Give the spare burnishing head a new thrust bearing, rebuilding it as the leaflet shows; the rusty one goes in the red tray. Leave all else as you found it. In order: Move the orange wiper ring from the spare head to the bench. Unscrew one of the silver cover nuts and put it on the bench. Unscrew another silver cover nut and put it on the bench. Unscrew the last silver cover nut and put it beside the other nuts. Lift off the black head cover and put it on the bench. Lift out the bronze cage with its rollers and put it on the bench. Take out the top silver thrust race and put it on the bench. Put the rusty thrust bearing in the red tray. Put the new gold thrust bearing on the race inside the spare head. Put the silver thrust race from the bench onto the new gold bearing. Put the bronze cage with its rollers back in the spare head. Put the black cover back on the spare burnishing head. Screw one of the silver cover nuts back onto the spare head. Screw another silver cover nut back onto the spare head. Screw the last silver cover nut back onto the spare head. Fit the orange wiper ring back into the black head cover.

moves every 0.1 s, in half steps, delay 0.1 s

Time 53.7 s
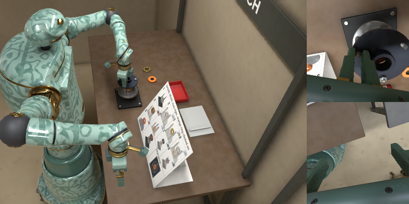C548 R483744387500600500512500401110e415668373 L476784537500600500499500600012e453720605

L499502498500386500500
L499502498500384500500
L499502498500384500500
L499502498500386500500
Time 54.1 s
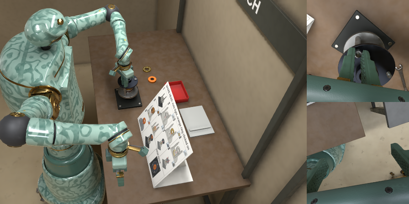C548 R483744387500600500512500401110e415668373 L476784537501600500424501565012e454715604

L499502498501386502500
L499502498501386502500
L499502498500386500500
L499502498500384500500
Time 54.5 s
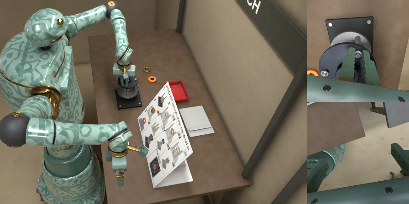C548 R483744387500600500512500401110e415668373 L476784537500600500401500486012e454709603

L499502498500384500500
L499502498500386500500
L499502498500386500500
L499502498500384500500
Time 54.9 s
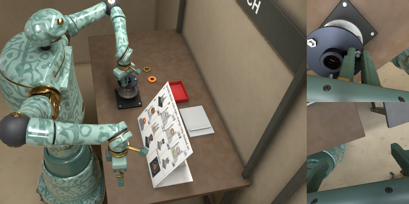C548 R483744387500600500512500401110e415668373 L476784537500600500446500416012e455704601

L499502498500384500500
L499502498500386500500
L499502498500386500500
L500502500500386500500
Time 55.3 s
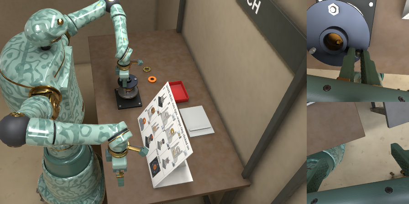C548 R483744387500600500512500401110e415668373 L476784537500600500528500404012e455698599

L500502500500410500500
L500502500500456500500
hold
hold
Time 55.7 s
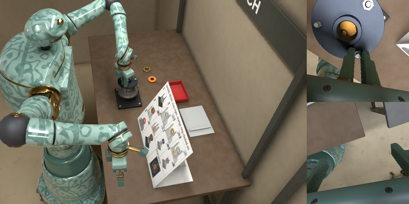C548 R483744387500600500512500401110e415668373 L476784537500600500564500424012e455695598

L500500500500500500500
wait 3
L500500500500500500514
L500500500500500500508
L500500500500504500500
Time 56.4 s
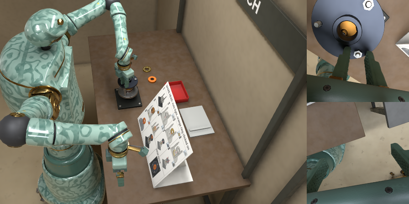C548 R483744387500600500512500401110e415668373 L476784537500600500565500424023e455695598

L498500501500540500500
L498500501500586500500
L500500500500612500500
L500502500500616500500
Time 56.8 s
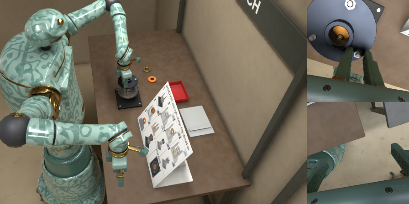C548 R483744387500600500512500401110e415668373 L476784537500600500517500401020e455699599

L500500500500616500500
L500500500500618500500
L500500500500618500500
L500500500500616500500
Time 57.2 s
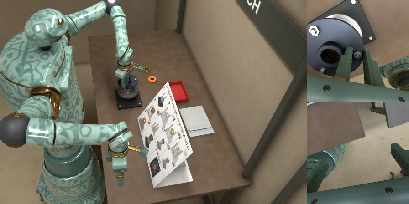C548 R483744387500600500512500401110e415668373 L476784537500600500435500424020e455705602

L497500499500616500500
L497500499500616500500
L500500500500616500500
L500500500500616500500
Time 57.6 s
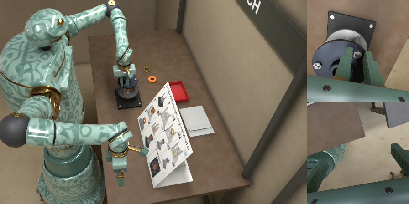C548 R483744387500600500512500401110e415668373 L476784537500600500400500500020e455710603

L500500500500618500500
L498500501500618500500
L498500501500616500500
L500500500498616501500
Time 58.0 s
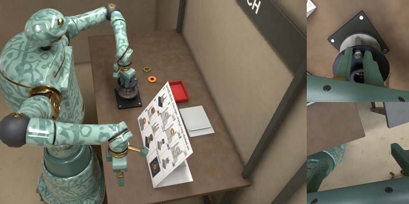C548 R483744387500600500512500401110e415668373 L476784537500600500436500577020e454716604

L500500500498616501500
L500502500500616500500
L500500500499618498500
L500500500499618498500
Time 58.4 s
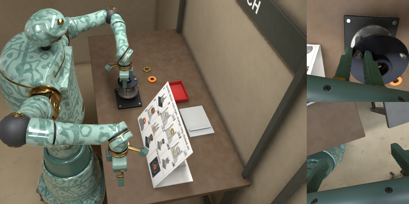C548 R483744387500600500512500401110e415668373 L476785537500600500518500598020e453721605

L498500501500616500500
L498500501500616500500
L500500500498616501500
L500500500498614501489
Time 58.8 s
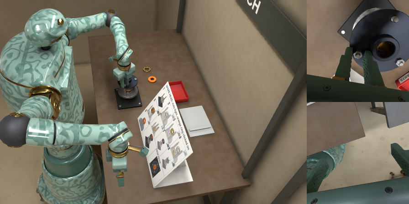C548 R483744387500600500512500401110e415668373 L476785537500600500587500550020e452727605

L500500500500578500500
L497500499500532500500
L500500500
L500500500500496500500
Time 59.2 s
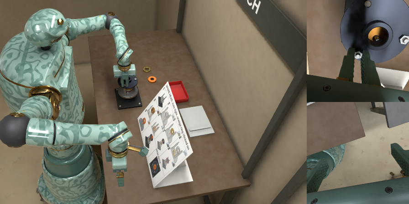C548 R483744387500600500512500401110e415668373 L476785537500600500599500517012e452729605

L500500500500462500500
L500500500500420500500
L500500500502396499500
L500500500502390499500
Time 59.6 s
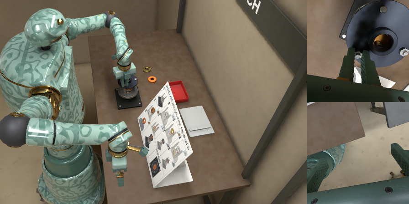C548 R483744387500600500512500401110e415668373 L476785537500600500579500562012e452726605

L498500501500392500500
L498500501500392500500
L498500501502390499500
L497500499502390499500
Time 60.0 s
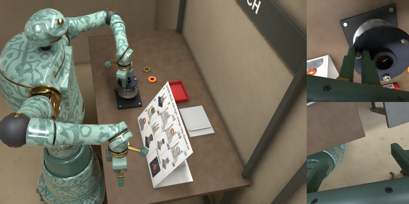C548 R483744387500600500512500401110e415668373 L476785537500600500509500600012e453721605

L497500499500390500500
L497500499501390502500
L497500499501392502500
L497500499500392500500
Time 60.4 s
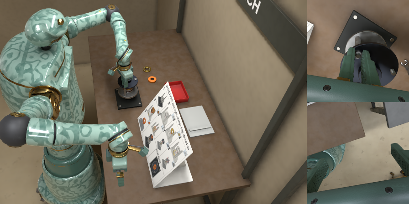C548 R483744387500600500512500401110e415668373 L476785537500600500434500575012e454715604

L497500499500390500500
L499500498500390500500
L499500498500390500500
L499500498500390500500
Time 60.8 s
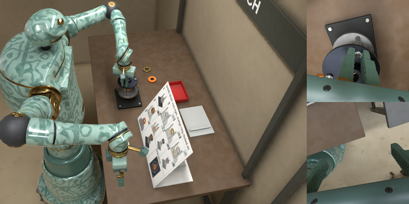C548 R483744387500600500512500401110e415668373 L476785537500600500400500502012e454710603

L499500498500392500500
L499500498500392500500
L499500498500390500500
L499500498500390500500
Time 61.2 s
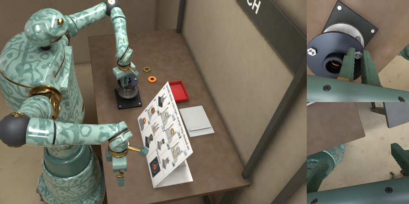C548 R483744387500600500512500401110e415668373 L475784537500600500430500429012e455705602

L499500498500390500500
L500500500500390500500
L500500500500390500500
L500500500500392500500
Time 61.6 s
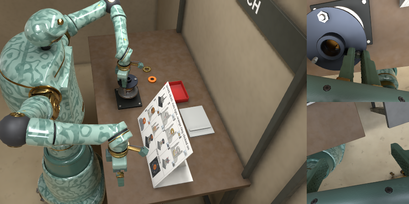C548 R483744387500600500512500401110e415668373 L475784537500600500504500400012e455699600

L500500500500392500500
L500500500502394499500
L500500500502426499500
L498500501500470500500
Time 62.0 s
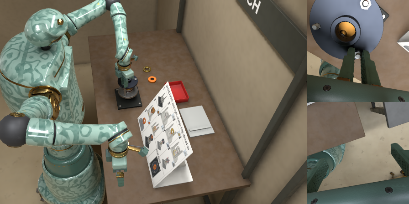C548 R483744387500600500512500401110e415668373 L475784537500600500568500427012e456694597

hold
hold
L498500501500500500514
L498500501500500500507
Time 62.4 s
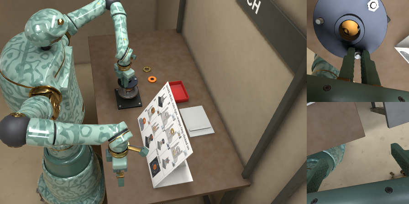C548 R483744387500600500512500401110e415668373 L475784537500600500570500429026e456694597

hold
hold
L500498500500504500500
L500498500500540500500
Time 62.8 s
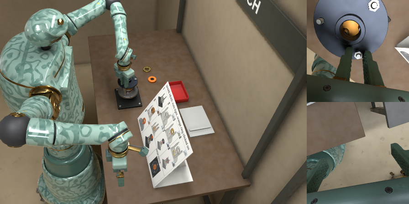C548 R483744387500600500512500401110e415668373 L475784537500600500569500428019e456694597

L500500500500584500500
L500500500500610500500
L500500500500616500500
L500500500500618500500
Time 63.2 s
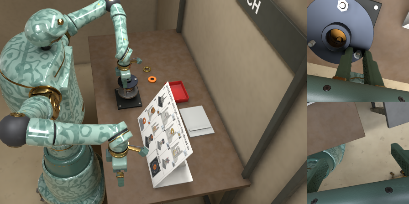C548 R483744387500600500512500401110e415668373 L475784537500600500504500400019e455699599

L500500500498618501500
L500498500498616501500
L498498501500616500500
L498500501500616500500
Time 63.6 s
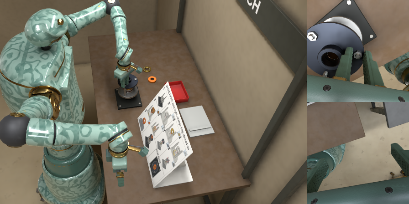C548 R483744387500600500512500401110e415668373 L476784537500600500426500433019e455705602

L499500498500618500500
L500500500500618500500
L500500500500616500500
L500500500500616500500
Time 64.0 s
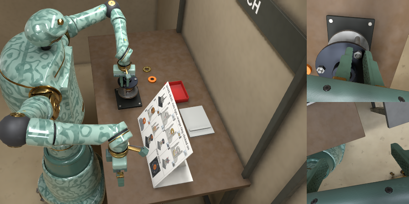C548 R483744387500600500512500401110e415668373 L476784537500600500401500514019e454711603

L500498500500616500500
L500498500497616499500
L498500501497618499500
L498500501500618500500
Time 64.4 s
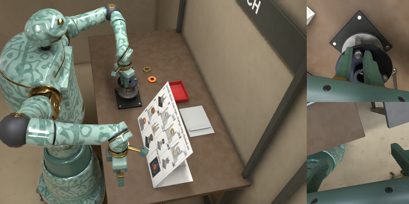C548 R483744387500600500512500401110e415668373 L476784537500600500447500585019e453716605

L500500500500616500500
L499500498500616500500
L500500500500616500500
L500498500500616500500
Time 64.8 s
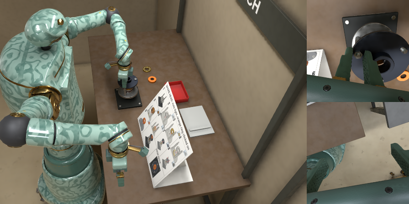C548 R483744387500600500512500401110e415668373 L476784537500600500531500595019e453721605

L500498500497616499500
L498500501497618499500
L498500501500614500490
L500500500500578500500
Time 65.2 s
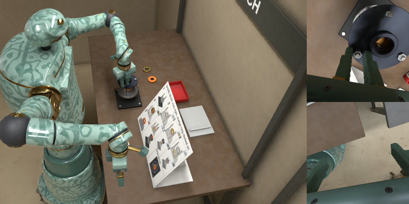C548 R483744387500600500512500401110e415668373 L476784537500600500592500538019e452727605

L499500498500532500500
hold
hold
hold
L500498500500496500497
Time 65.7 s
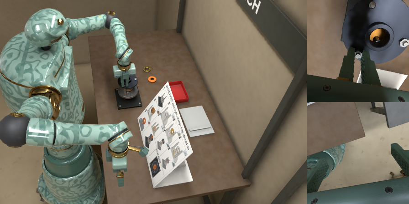C548 R483744387500600500512500401110e415668373 L476784537500600500597500525012e452728605

L500498500500460500497
L500498500500414500505
L500498500500390500500
L500498500502384499500
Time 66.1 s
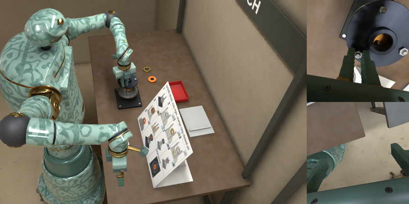C548 R483744387500600500512500401110e415668373 L476784537500600500578500562012e452724605

L500498500502384499500
L500498500500384500500
L498498501500382500500
L498498501500382500500
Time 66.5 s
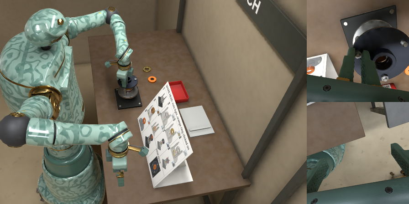C548 R483744387500600500512500401110e415668373 L476784537500600500503500600012e453719605

L500498500500382500500
L499498498501384502500
L499498498501384502500
L499498498502384499500
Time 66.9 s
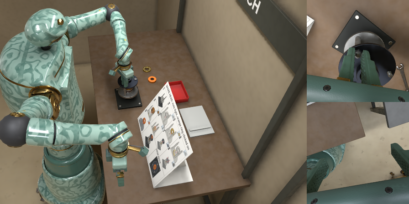C548 R483744387500600500512500401110e415668373 L476784537500600500425500566012e454713604

L499498498502382499500
L499498498500382500500
L499498498500384500500
L499498498500384500500
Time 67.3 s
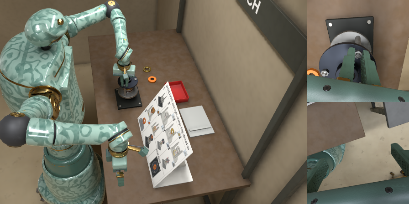C548 R483744387500600500512500401110e415668373 L476784537500600500401500485012e455708603

L499498498500382500500
L500498500500382500500e500480496
L500498500500384500500
L500498500500384500500
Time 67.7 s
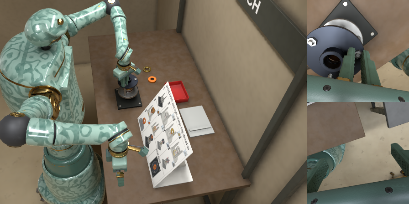C548 R483744387500600500512500401110e415667373 L475784537500600500448500415012e455703601

L500498500500382500500
L500498500502382499500
L500498500502384499500
L500498500502386499500
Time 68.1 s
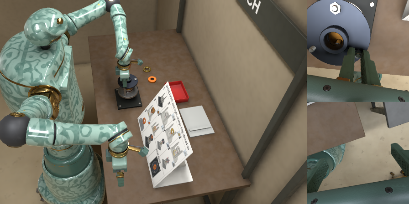C548 R483744387500600500512500401110e415667373 L475784537500600500532500405012e455697598

L500498500500422500500
L500498500500468500500
hold
hold
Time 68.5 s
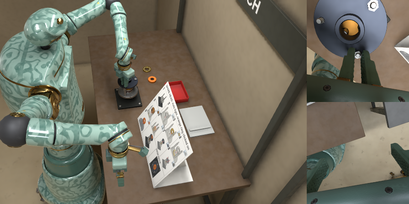C548 R483744387500600500512500401110e415667373 L475784537500600500571500430012e456694597

hold
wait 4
L498496501500500500514
L498496501500500500508
L498498501
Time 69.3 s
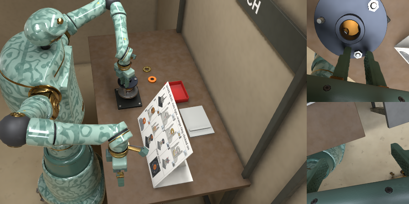C548 R483744387500600500512500401110e415667373 L475783537500600500571500429021e455694597

hold
L500500500500518500500
L500500500500562500500
L500500500500600500500
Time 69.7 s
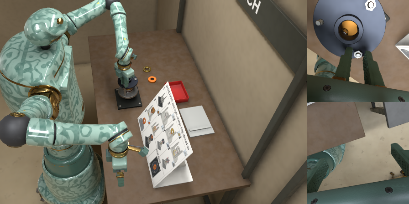C548 R483744387500600500512500401110e415667373 L476784537500600500555500417020e455695598

L498500501500616500500
L498500501500618500500
L500500500500616500500
L500498500498616501500
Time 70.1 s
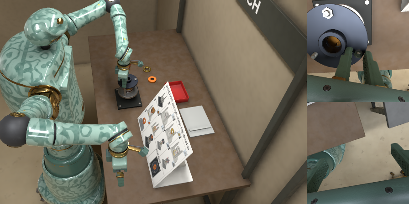C548 R483744387500600500512500401110e415667373 L475784537500600500472500404020e455701600

L500498500498618501500
L500500500500618500500
L500500500500616500500
L500500500500616500500
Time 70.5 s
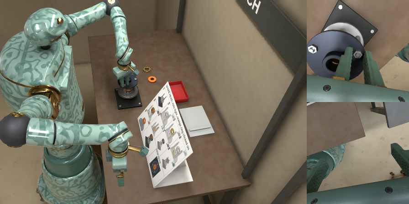C548 R483744387500600500512500401110e415667373 L476783537500600500408500460020e455707603

L498500501500616500500
L497500499500616500500
L499500498500616500500
L500500500498618501500
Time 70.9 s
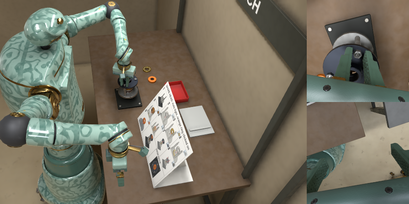C548 R483744387500600500512500401110e415667373 L476784537500600500410500544020e454712604

L500500500498618501500
L498500501499616498500
L498500501499616498500
L500498500500616500500
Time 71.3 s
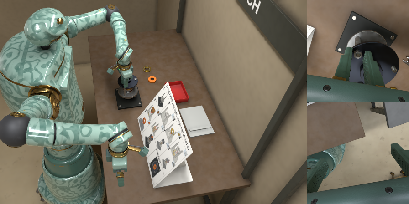C548 R483744387500600500512500401110e415667373 L475784537500600500476500597020e453718605

L500498500500616500500
L500500500500618500500
L500500500498618501500
L500500500498616501500
